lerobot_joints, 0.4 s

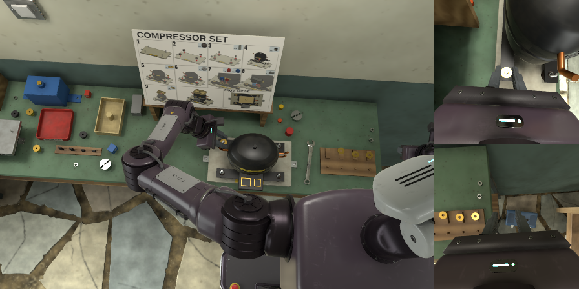R joints 77 73 -128 108 -19 -29 -72, 418 -355 100, 41 -4 -91, 1 -100 5, 38. L joints 46 55 -83 69 -49 23 -173, 433 276 53, -2 -57 -82, -100 4 -1, 24. Torso joints 940. Base. Camera -15 275 1339, 32 2 -95, 5 -100 0
{"right_j1.pos": 76.7, "right_j2.pos": 73.1, "right_j3.pos": -127.5, "right_j4.pos": 107.8, "right_j5.pos": -18.7, "right_j6.pos": -29.5, "right_j7.pos": -72.1, "right_grip.pos": 35, "left_j1.pos": 45.5, "left_j2.pos": 55.0, "left_j3.pos": -82.6, "left_j4.pos": 68.9, "left_j5.pos": -48.6, "left_j6.pos": 23.1, "left_j7.pos": -173.5, "left_grip.pos": 22, "t1.pos": 940.5, "forward.pos": 0.0, "left.pos": 0.0, "turn_left.pos": 0.0}

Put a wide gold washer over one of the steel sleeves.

{"right_j1.pos": 76.7, "right_j2.pos": 73.0, "right_j3.pos": -127.5, "right_j4.pos": 107.7, "right_j5.pos": -18.8, "right_j6.pos": -29.4, "right_j7.pos": -72.0, "right_grip.pos": 35, "left_j1.pos": 45.8, "left_j2.pos": 54.3, "left_j3.pos": -83.6, "left_j4.pos": 67.9, "left_j5.pos": -48.0, "left_j6.pos": 23.6, "left_j7.pos": -173.5, "left_grip.pos": 20, "t1.pos": 940.4, "forward.pos": -0.1, "left.pos": 0.1, "turn_left.pos": 0.0}
